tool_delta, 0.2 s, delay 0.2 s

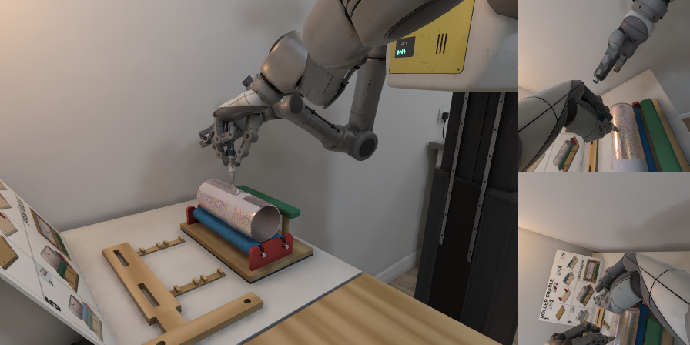R -114 141 776, -23 5 -97, -82 53 22, 4, tips 17 40 134, 26 60 135, 7 60 136, -11 46 60. L -53 170 679, -15 98 -12, 85 7 -53, 1, tips 17 -41 133, 26 -57 135, 6 -59 136, -11 -47 60. Base. Camera 351, 0 28 96, 100 -1 0

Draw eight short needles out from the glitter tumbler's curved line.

R500500500500500500496t496509498i499497499m499493497r500500500 L496497501499504500499t501492497i498504498m500506497r500500500 B500500500
